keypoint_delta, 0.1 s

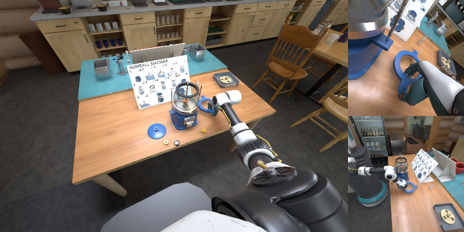R 270 662 589, 2 100 -7, -24 8 97, 44, tips 15 18 124, 24 77 125, 7 77 125, -10 41 57, -21 41 52. Base. Head -25 48. Camera 711, 1 77 64, 100 -2 0

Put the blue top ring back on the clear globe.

R500496500496501515503499487t502532491i498484496m499482494r499501499l500501499 B500500500 E501500
